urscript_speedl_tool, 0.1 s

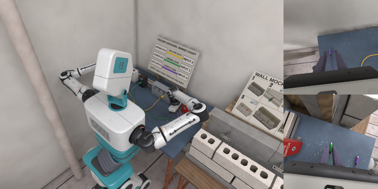R 275 1065 932, 25 96 -15, -55 1 -83, 13. L -321 1013 1298, -21 96 21, 69 0 73, 34. Base. Camera 1130, 0 66 75, 100 0 0

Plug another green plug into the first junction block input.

speedl(in_tool([-0.063, -0.037, -0.068, 0.20, -0.03, -0.54]), a=5) # right
rq_move(255) # right
speedl(in_tool([0.000, 0.000, 0.000, 0.00, 0.00, 0.00]), a=5) # left
rq_move(187) # left
set_base([0.000, 0.000, 0.00])
